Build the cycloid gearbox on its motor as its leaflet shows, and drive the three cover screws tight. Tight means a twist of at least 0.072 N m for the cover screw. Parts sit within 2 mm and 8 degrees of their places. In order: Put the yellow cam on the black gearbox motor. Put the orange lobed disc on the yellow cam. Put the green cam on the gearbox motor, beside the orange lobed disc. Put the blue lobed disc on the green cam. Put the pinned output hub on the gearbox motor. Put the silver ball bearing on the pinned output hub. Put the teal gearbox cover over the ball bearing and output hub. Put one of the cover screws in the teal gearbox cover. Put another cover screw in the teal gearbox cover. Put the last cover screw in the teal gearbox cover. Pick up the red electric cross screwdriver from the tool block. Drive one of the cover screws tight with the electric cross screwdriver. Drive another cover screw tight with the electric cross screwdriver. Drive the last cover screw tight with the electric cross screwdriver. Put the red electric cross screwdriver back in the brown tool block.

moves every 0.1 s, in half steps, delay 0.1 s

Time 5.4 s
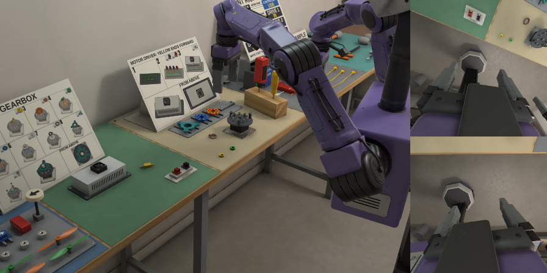C528 R600669649499600498548502588094e621581573 L514641587499600508550494586094e555596511

hold
R500494500 L500494500
R500482500e500484500 L500482500e500484500
R500466500e500466500 L500466500e500466500
R500446500e501450498 L500446500e500450500
R501434498e504442498 L501434498e502444501
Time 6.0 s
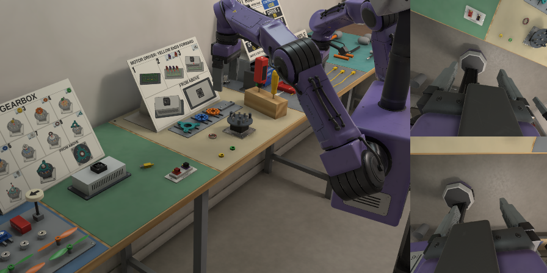C528 R600665649499600498548502588094e621577573 L514637587499600508550494586094e555592511

R501432498e504442498 L501432498e502444501
R500438500e501442498 L501438498e500444500
R500442500e500444500 L500442500e500444500
R500444500e500444500 L500444500e500444500
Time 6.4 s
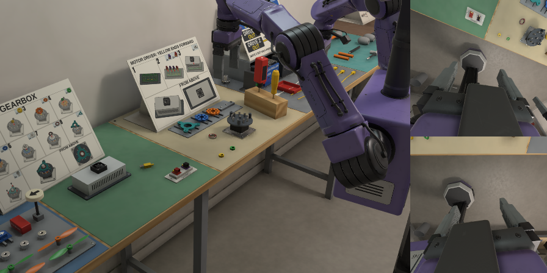C528 R600656649499600498548502588094e621568573 L515628587499600508550494586094e555583512

R500444500e500444500 L499444502e500444500
R500446500e499442502 L500446500e500442500
R500454500e495442504 L500454500e498440499
R500470500e495456504 L500470500e499454497
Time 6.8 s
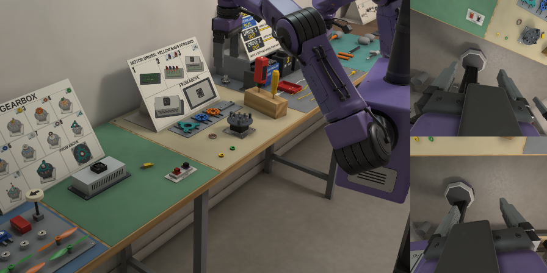C528 R600646649499600498548502588094e621559573 L514618587499600507550494586094e555575512

hold
hold
hold
hold
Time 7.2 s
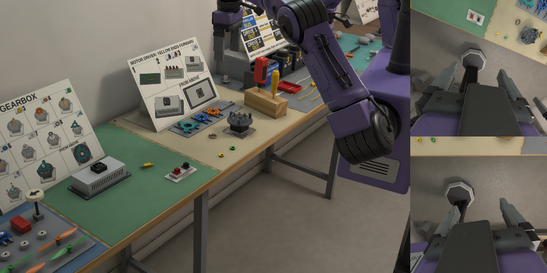C528 R600644649499600498548502588094e621556573 L514617587499600507550494586094e555571511

hold
R501498498 L501498498 E501500
E514505
E541516
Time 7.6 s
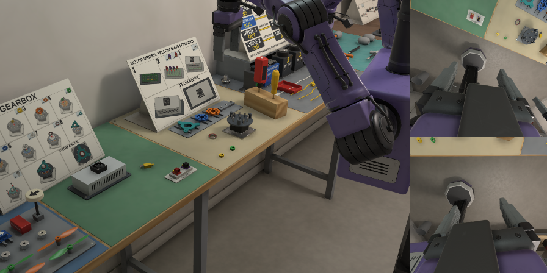C528 R600644649499600498548502588094e621556573 L514617587499600508550494586094e555571511

E573528
E595536
E596536
E575528
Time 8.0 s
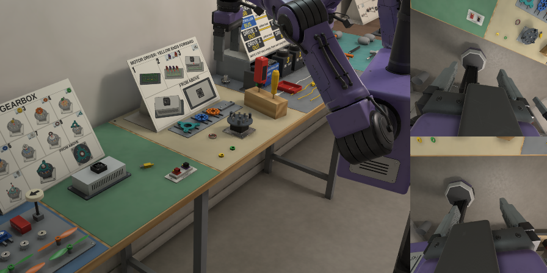C528 R600644649499600498548502588094e621556573 L514617587499600508550494586094e555571511

hold
hold
hold
hold
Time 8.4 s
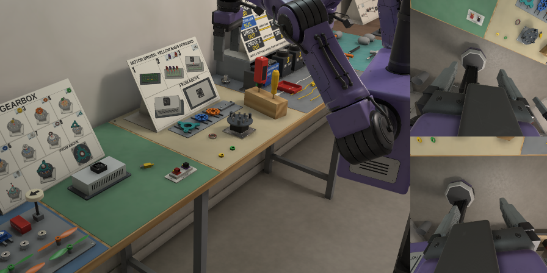C528 R600644649499600498548502588094e621556573 L514617587499600508550494586094e555571511

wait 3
L493502479
L485504456
L471510422
L464516397
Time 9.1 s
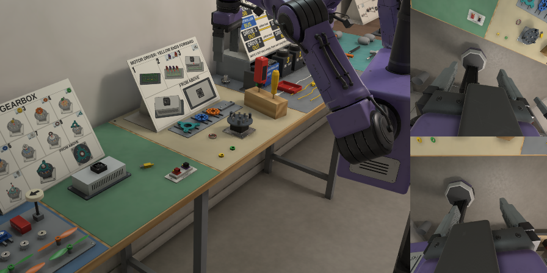C528 R600644649499600498548502588094e621556573 L513617583498600507550494586094e554568507

L459520379
L460526372
L462530371e490474394
L463532372e489482397
